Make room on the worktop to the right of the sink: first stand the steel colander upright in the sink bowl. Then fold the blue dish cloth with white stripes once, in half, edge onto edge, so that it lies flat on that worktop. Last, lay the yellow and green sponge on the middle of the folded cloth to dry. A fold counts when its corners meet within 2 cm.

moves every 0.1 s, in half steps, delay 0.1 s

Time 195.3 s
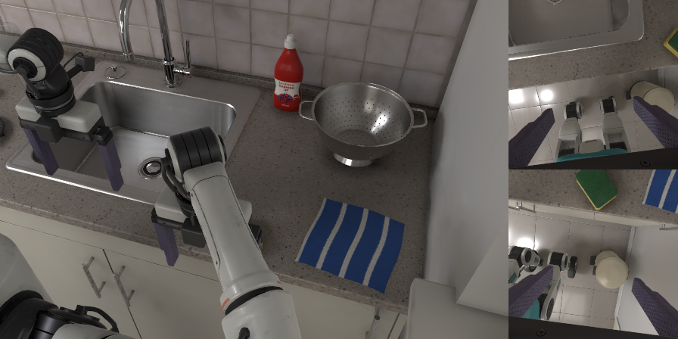C546 R482669353500600500595500470128e505614282 L420663399500600500595500470128e345604407

hold
R502500502
R508498509504506501500
R518492521511514504500
R531488533516522507500
R545486545520528510500e516542497
R559484556525536512500e521554502
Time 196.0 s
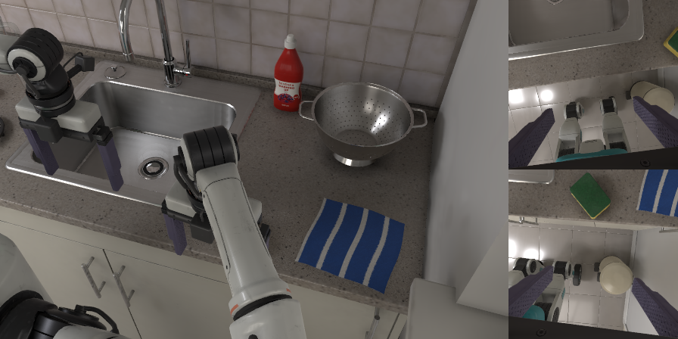C546 R486668357497600507592505461128e506617281 L420663399500600500595500470128e345604407

R575484563527544515500e521562506
R586488568526550520500e523568514
R595494572525554524500e525576526
R600504577523556526500e525576538
R601516583519558527500e520572553
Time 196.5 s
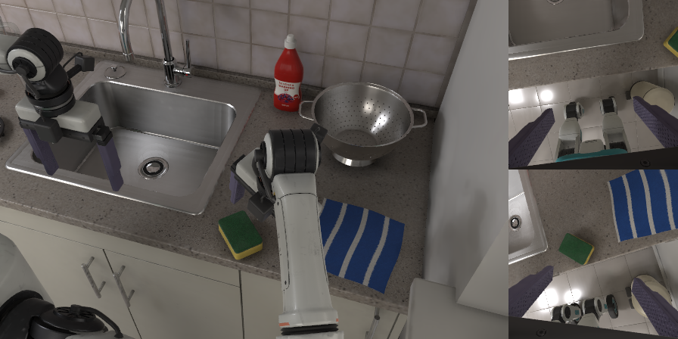C546 R506664374489594533565532431128e512635284 L420663399500600500595500470128e345604407

R598528590513558528500e519566568 Le500502500
R589538595507556527500e515554581
R578540602502552524500e509540592
R562542604498550521500e502530597
R550540605495548515500e496514600
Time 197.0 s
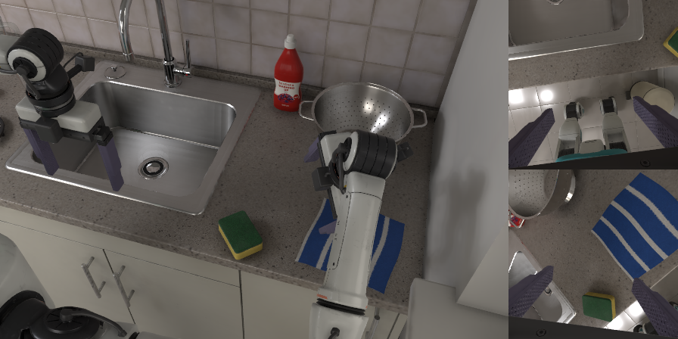C546 R531672398486586549512550415128e517652305 L420663399500600500595500470128e345604407

R539532601491544508500e490498601
R530520594490540502500e484488599
R524506585489538498500e479474595
R522492575491536494500e475466584
R520480563492532489500e475462572
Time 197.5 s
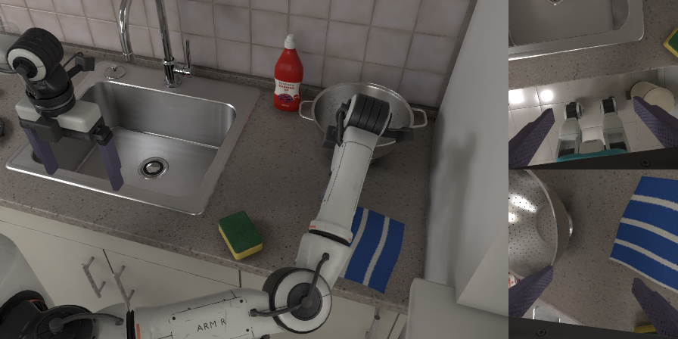C546 R541680424497590544474542413128e513651333 L420663399500600500595500470128e346604407

R519474549494528487500e472462560
R517470538495524487500e475466549
R515468528497520486500e480468534
R512472520498516488500
R508480513499510492500
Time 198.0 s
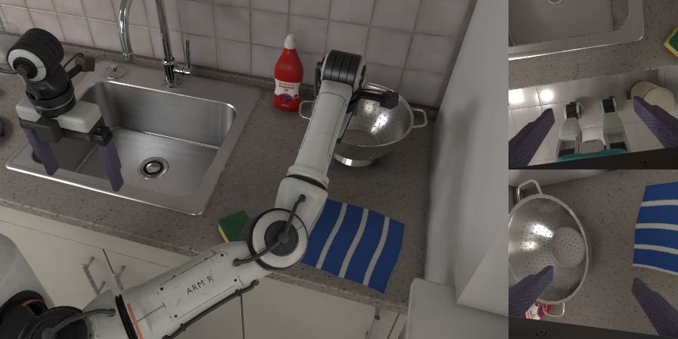C546 R546673436516592537457540419128e506641349 L420663399500600500595500470128e346604407

R505490505499506496500
hold
R500500500
hold
hold
R505520507500500500460
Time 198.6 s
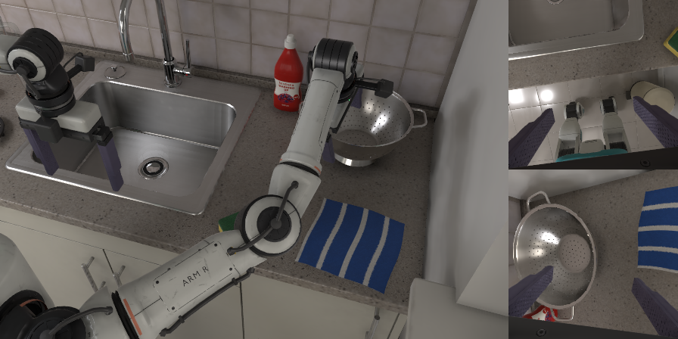C546 R547670438521591535454541421128e504638352 L420663399500600500595500470128e345604407

R509540515500500500460
R510550519500500500460
R510552519
R510552519498500500460
R511550516498500502460
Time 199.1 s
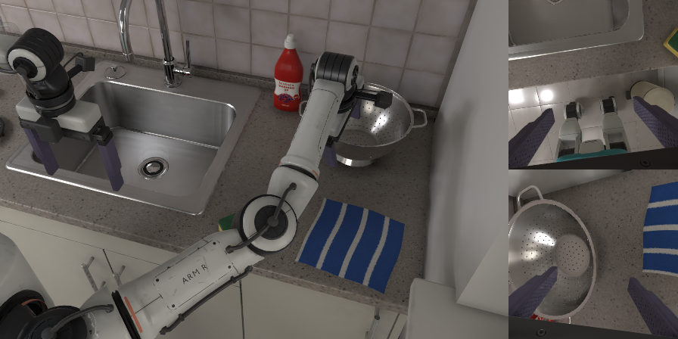C546 R549680442521591535454541421103e503641354 L420663399500600500595500470128e345604407

R509542517500498500475
R508532511500500500500
R505516505
R501504504
hold
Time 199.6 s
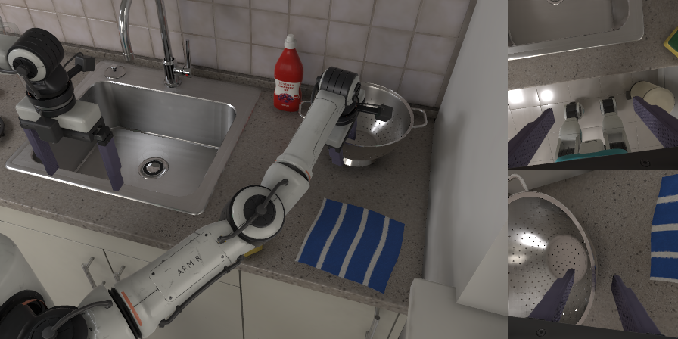C546 R551690445520592534453539421060e498643360 L420663399500600500595500470128e345604407

R500500500500500500460
R500500500500500500460
R500500498500500500460
hold
hold
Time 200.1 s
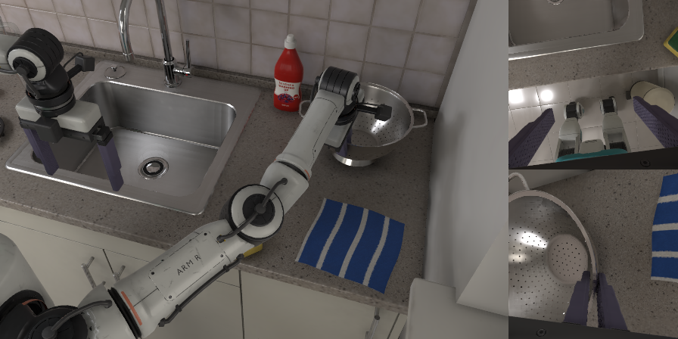C546 R551690445519592534454539420008e498643360 L420663399500600500595500470128e345604407

R501494504
R498490502502498498500
R490474490500490500500
R481458477496482503500
R478446471494478503500
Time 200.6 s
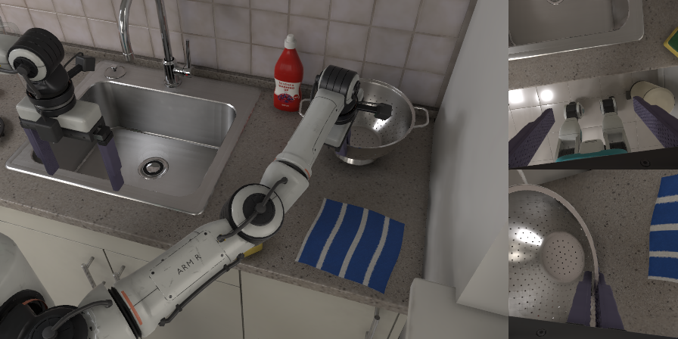C546 R550689444518593533456537418007e499642359 L420663399500600500595500470128e346604407

R475448474494478501500
R485468484498486500500
R497488494
hold
hold
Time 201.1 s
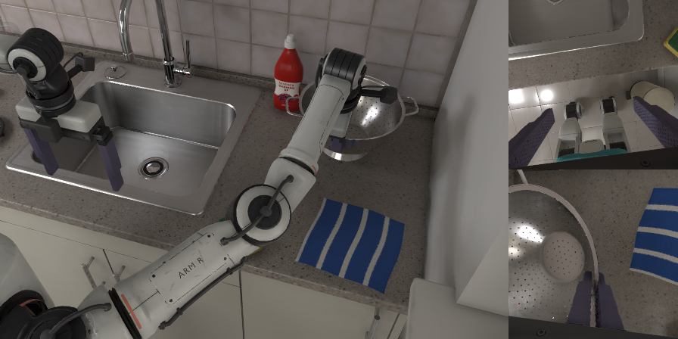C546 R545680438511595530467532411007e500638356 L420663399500600500595500470128e345604407

R500496502504500497500
hold
R484498503504496499500
R452496505504490499500
R421494504502484500500
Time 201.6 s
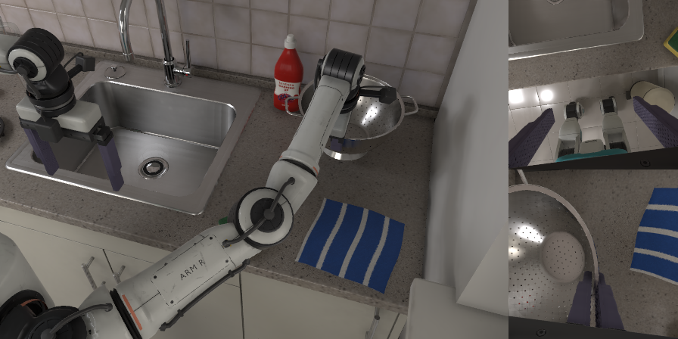C546 R544680438511594531468533411007e502639355 L420663399500600500595500470128e345604407

R401494504502480500500
R390494508502478500500
R388496509502478502500
R386496513502478502500
R389498515502480502500
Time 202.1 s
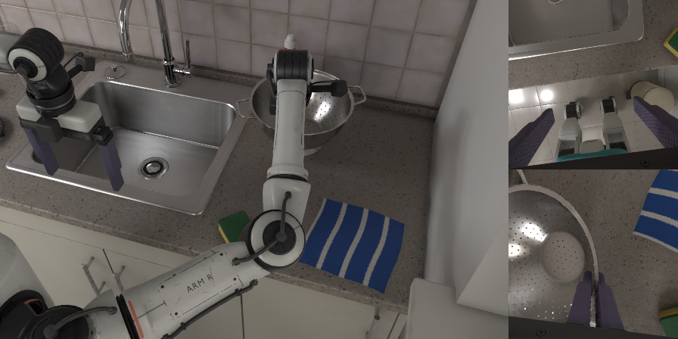C546 R518679440506594533485533407007e506645350 L420663399500600500595500470128e345604407

R388498519502480502500
R390498520502480500500
R390498522502480500500
R391498524502482502500
R391500528502482502500
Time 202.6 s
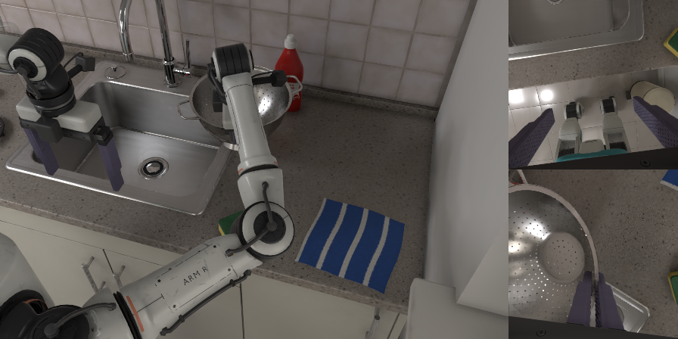C546 R488679445500594533503533406007e501647356 L420663399500600500595500470128e346604407

R394500530504482499500
R394500530504484499500
R394502530502484502500
R396506531502484502500
R398516531504484501500
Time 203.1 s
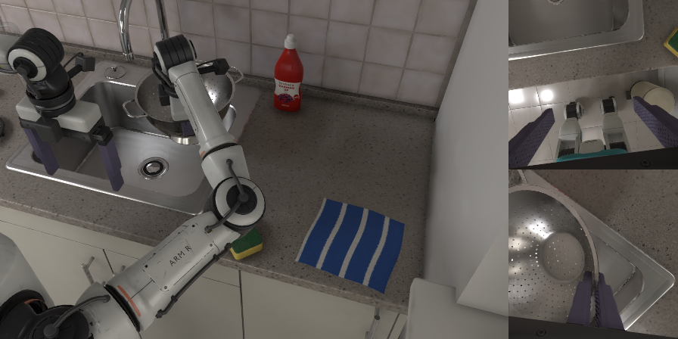C546 R458680453495595532518532407007e490646368 L420663399500600500595500470128e346604407

R405534528504486501500e450522536
R417558524504488501500
R435578520
R456592514502498502500
R471600507
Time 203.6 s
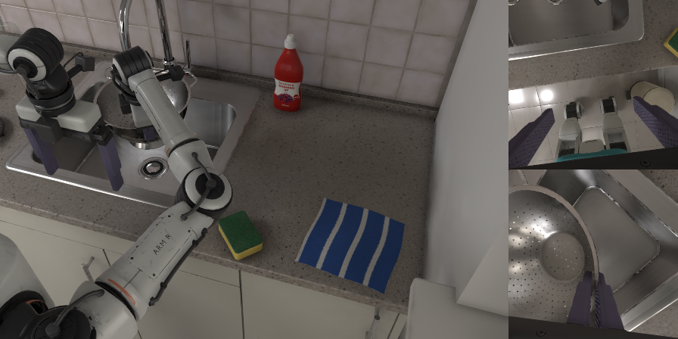C546 R435693460491594532528533410007e477653377 L420663399500600500595500470128e346605407

R481604506
R489600504
R494594503
R498576500
R498554498
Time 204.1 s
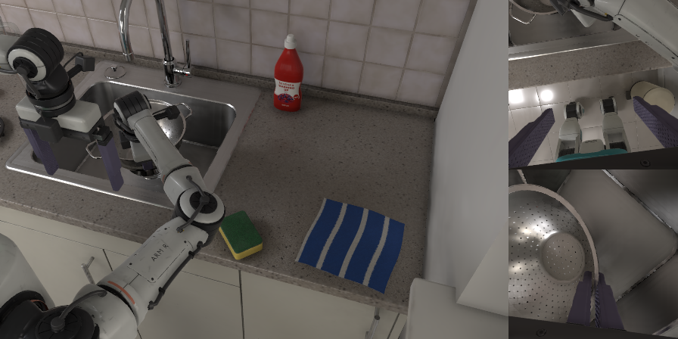C546 R430721462491595531528533410007e474665376 L420663399500600500595500470128e346604407

R500536500
R500528500
R500520502500498500527
R500510502
R498500500502500502500
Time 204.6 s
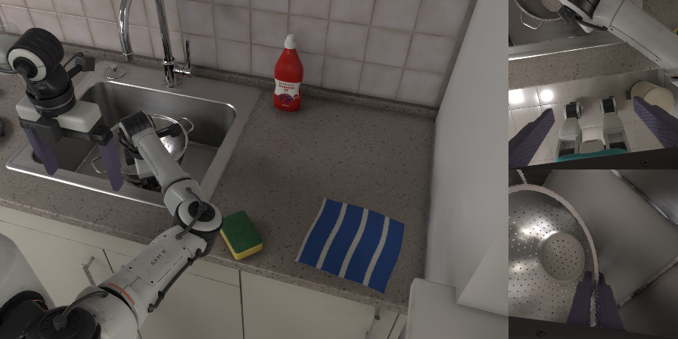C546 R430732462490595530529532410007e472670375 L420663399500600500595500470128e346605407

hold
hold
hold
hold
hold
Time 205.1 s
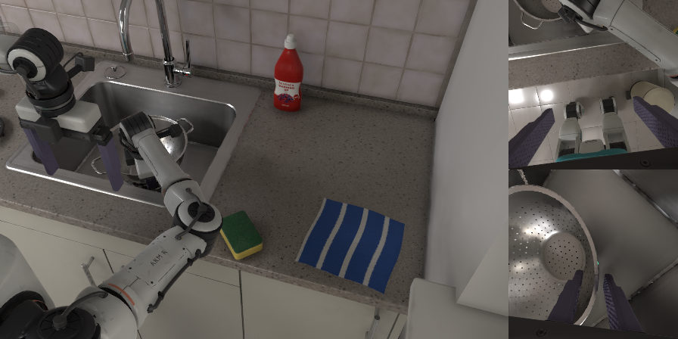C546 R429732462490594531529533410034e473670375 L420663399500600500595500470128e346605407

hold
hold
R504470489
R508436478
R513410473500502500500
R517402470496506501500e526464495
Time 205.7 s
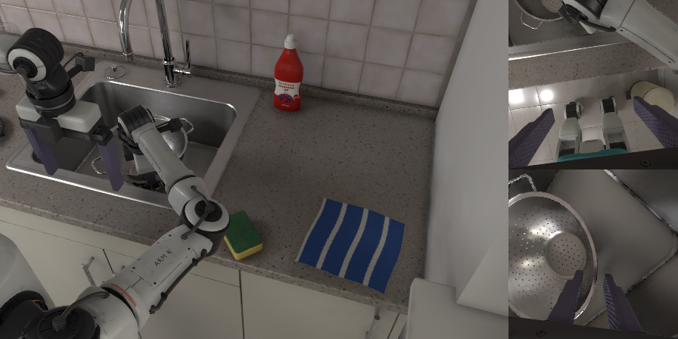C546 R430723459490594532528533410034e476668374 L420663399500600500595500470128e346605407

R525398471494510499500
R533400469492514499500
R544410463490518500500
R559424457488522500490
R573448446488520500500
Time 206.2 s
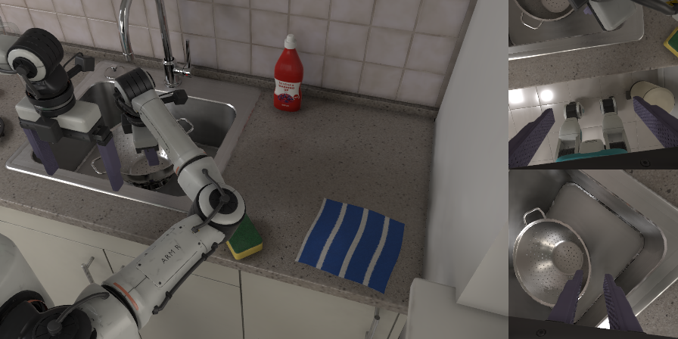C546 R439697450494596527517528405034e483657372 L420663399500600500595500470128e346604407

R586470437490518502500
R592486434490518502500
R592492434490518500500
R590494435490518500500e554488439
R590496435490518500500e553484433
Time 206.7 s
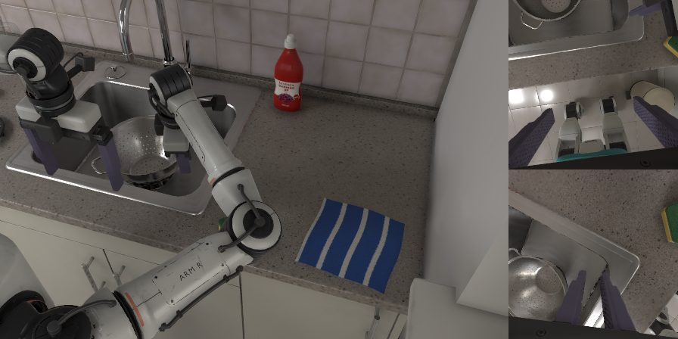C546 R463691433497598520499520402024e497653360 L420663399500600500595500470128e345604407

R591500432490516500500
R591504432490516500500
R590506435490518500500
R588508435490518500500
R590512435490518500500
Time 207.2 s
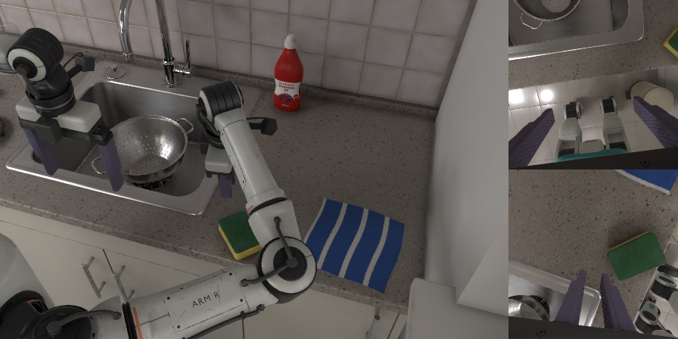C546 R487691415499599513483512402024e510651342 L420663399500600500595500470128e345604407

R590516435492518499500
R588520435492518501500
R586522435490518502500
R586522437490518500500
R582522440492516499500
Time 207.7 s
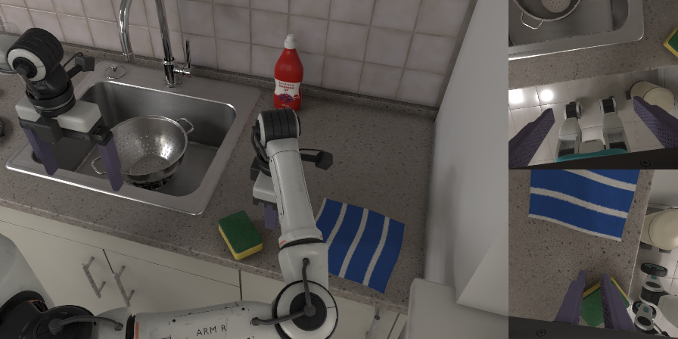C546 R511696397499600505467504406024e515651324 L420663399500600500595500470128e345604407

R566518451494514499500
R544512465496510499500
R523508483
R509504494498502498500
R500500500
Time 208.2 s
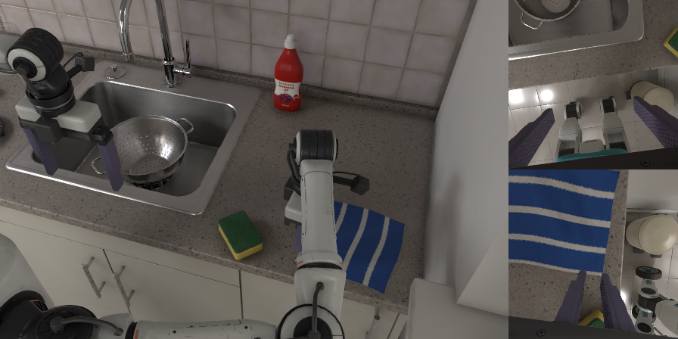C546 R524700387500600501458500409024e517651314 L420663399500600500595500470128e345604407

hold
hold
hold
R500518500
R500536500
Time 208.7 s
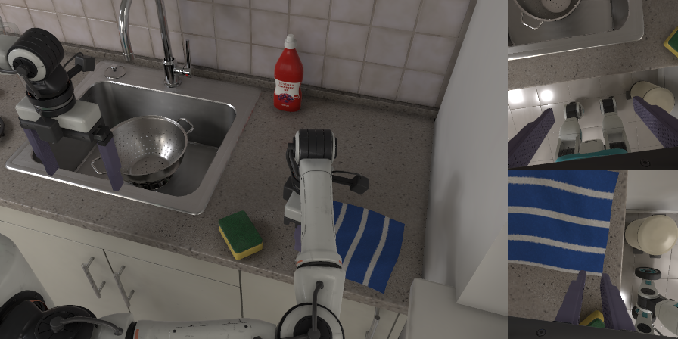C546 R524700387500600500458500409024e517651315 L420663399500600500595500470128e346604407

R500546498
R498544498
R498534498
R500522500
R500512500500498500500
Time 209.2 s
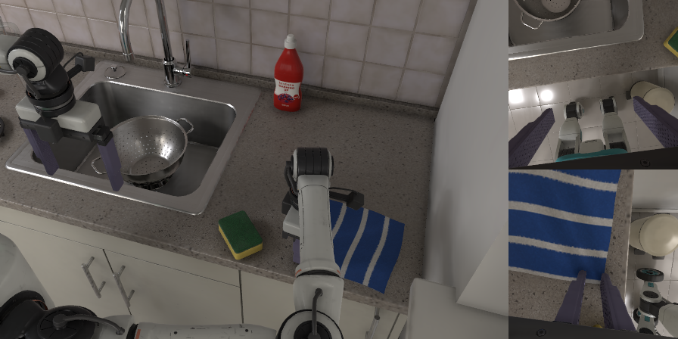C546 R524711387500600500458500409024e517653313 L420663399500600500595500470128e345604407

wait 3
R500506500
R500506500500500500490
R500504500500500500490
R502504500500500500490
hold
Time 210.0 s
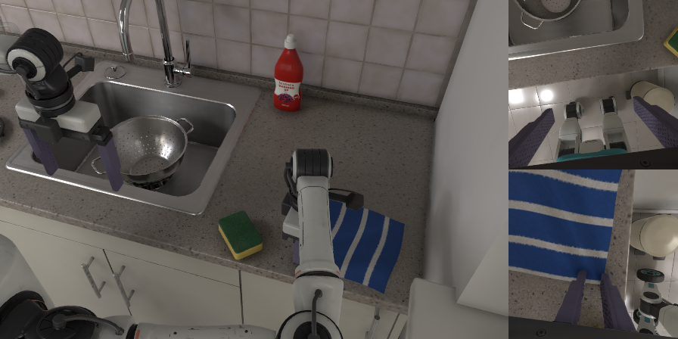C546 R524711387500600500459500409019e517653313 L419663399500600500595500470128e346604407

R500506500500500500493
R500506500500500500493
R500504500498500500493
hold
R500504500500500500495
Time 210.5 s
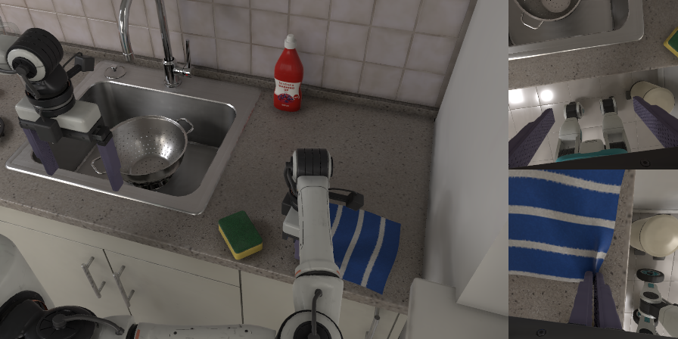C546 R524711387500600500459500409004e517653313 L419663399500600500595500470128e345604407

hold
R500506500
hold
hold
hold
R505472507
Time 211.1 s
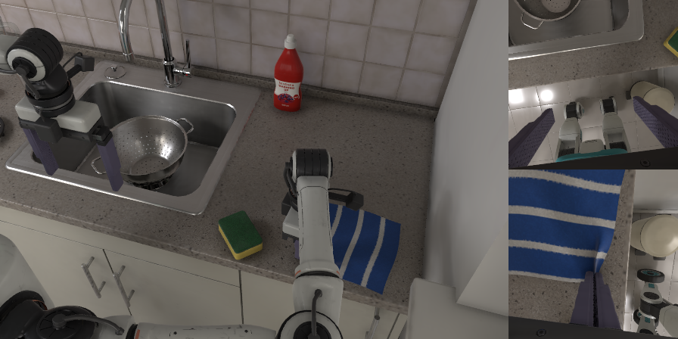C546 R524711387501600500459501409002e517653313 L419663399500600500595500470128e345604407

R509440517
R514426534
R519434549
R526452564
R532474575
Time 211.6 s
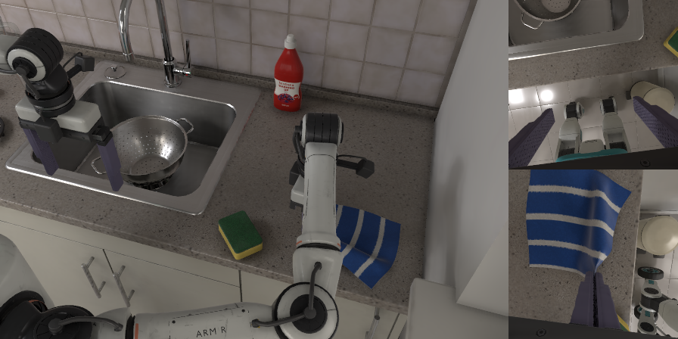C546 R528696396500600500459500409002e516651323 L420663399500600500595500470128e346604407

R533502577
R532526571
R524542554
R517546536
R512550520
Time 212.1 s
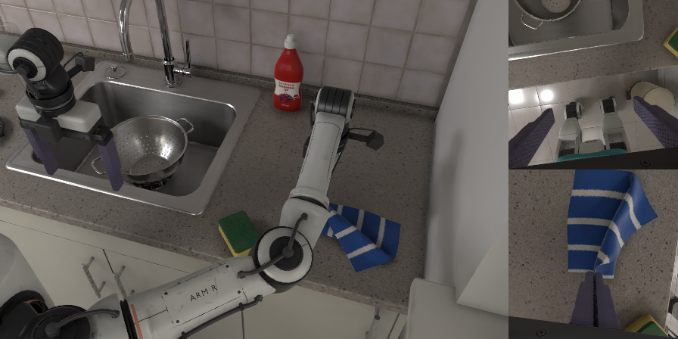C546 R535700413499600499459499409002e508649344 L420663399500600500595500470128e346604407

R506544513502500500526
R503528506
R500510502
R500500500
hold
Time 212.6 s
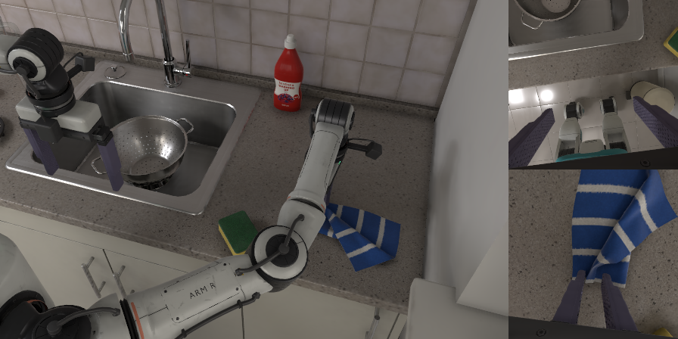C546 R536707415500600500459500409028e507652347 L420663399500600500595500470128e345604407

hold
R500494500
R502466498
R506440491500504500496
R524444463500512500500
R542466431500520500500
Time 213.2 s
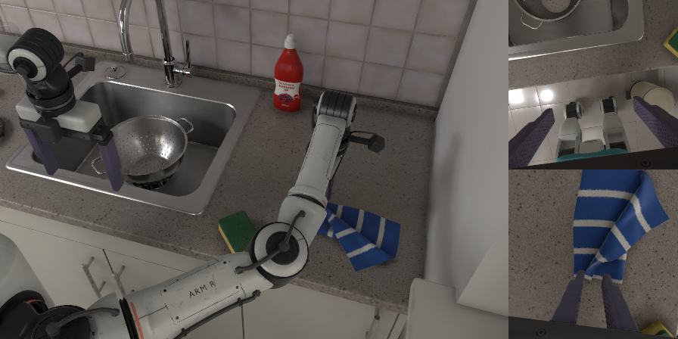C546 R537700414500600500458500409028e507649347 L420663399500600500595500470128e346604407

R555490413500526500500
R558504408498528500500
R557510410498526500500
R553508415500524500500
R542506431500520500500
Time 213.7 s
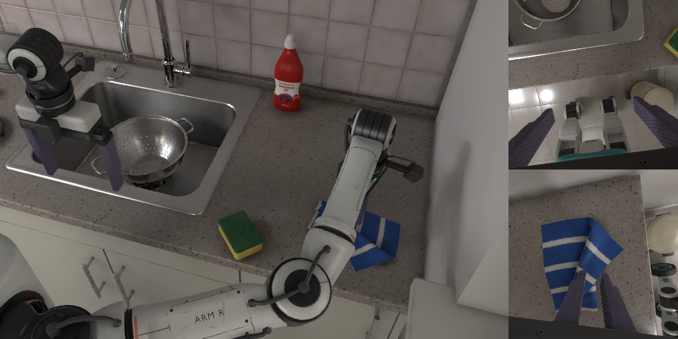C546 R550697393500600500438500421024e514649329 L420663399500600500595500470128e345604407

R528504454498514500500
R514504479
R505502493500502500500
hold
hold
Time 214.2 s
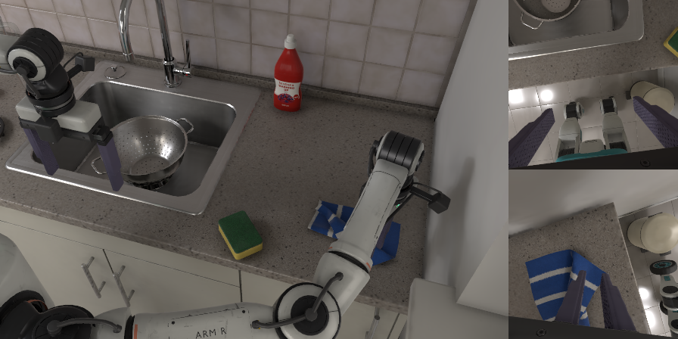C546 R557698382500600500430500429024e516649321 L420663399500600500595500470128e346604407

hold
hold
hold
R500502502
hold
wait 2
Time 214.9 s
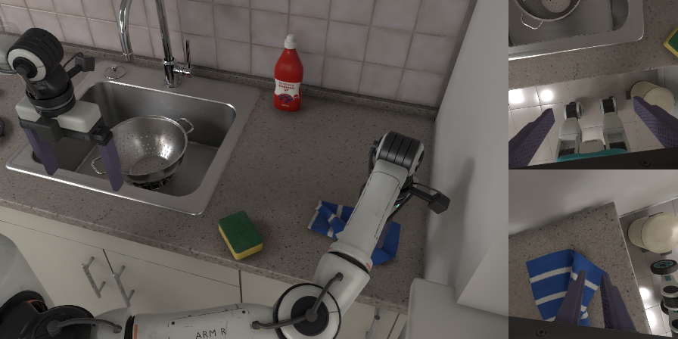C546 R557698382500600500430500429024e516649321 L420663399500600500595500470128e346604407

R493520497
R489540494
R486550492
R487548494
R491538498
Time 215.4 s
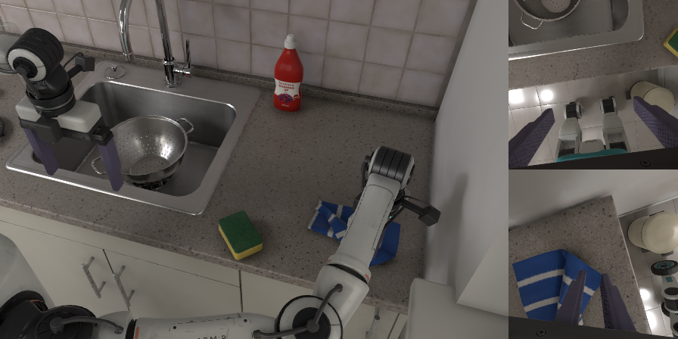C546 R555707381500600500430500429024e516651318 L420663399500600500595500470128e346604407

R498524498
R500510500
R500506500
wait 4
R500504500498500500490
R500506500498500500490
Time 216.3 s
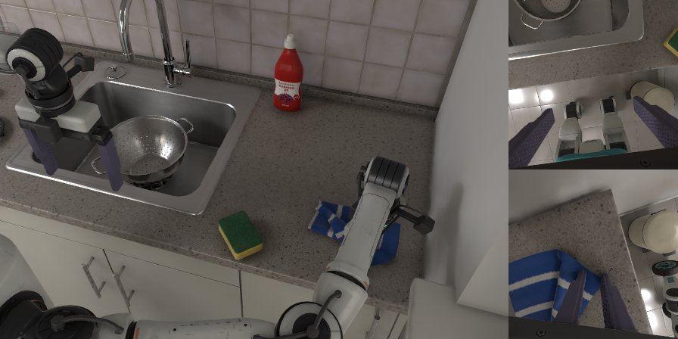C546 R554711380500600500430501429024e516653316 L419663399500600500595500470128e346604407

R500506500500500500490
R500506500500500502491
R500506500500500502493
R500506500500500500493
R500506500498500500493
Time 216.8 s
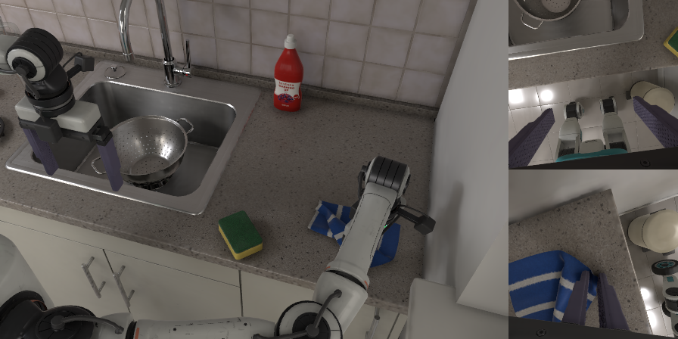C546 R554711380500600500430500429014e516653316 L419663399500600500595500470128e346604407

R502506500498500500500
R500506500500500500495
hold
hold
R500508498
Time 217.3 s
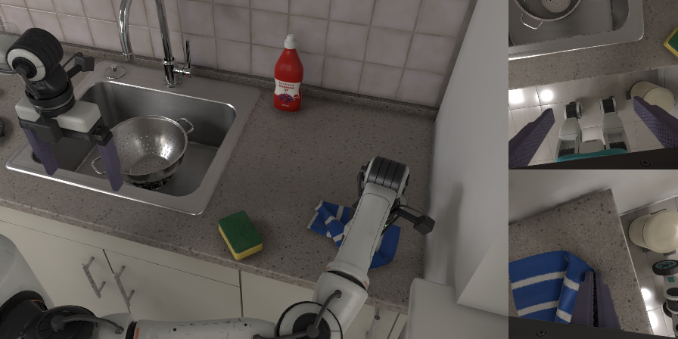C546 R554711381500600501430501429002e516653316 L419663399500600500595500470128e346604407

hold
hold
R510478508499500496500
R522450520501500492500
R531434533504500487500
R538436538505500485500
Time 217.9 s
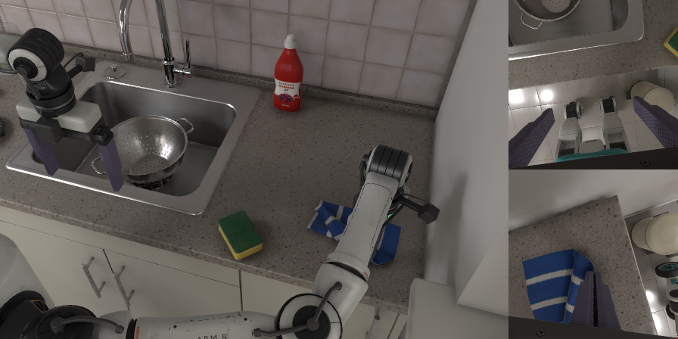C546 R557704383504600501430504429002e516652318 L420663399500600500595500470128e346604407

R545448543505500483500
R550466550507500482500
R548496550507500482500
R543522545505500483500
R537542536504500487500
